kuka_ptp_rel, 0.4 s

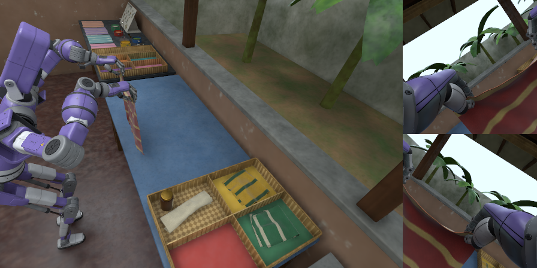R joints 144 56 -82 125 56 -71 66, 545 -131 412, 52 10 -85, 84 15 53, 0, tips 15 40 123, 22 54 126, 5 53 124, -13 48 122. L joints 147 54 -85 125 55 -72 69, 545 120 412, 52 -9 -85, -83 14 -53, 0, tips 15 -43 122, 21 -56 125, 4 -55 124, -13 -51 122. Torso joints 373. Base. Camera 384 -1074 1025, 40 64 -66, 89 -44 11

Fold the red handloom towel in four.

; hold
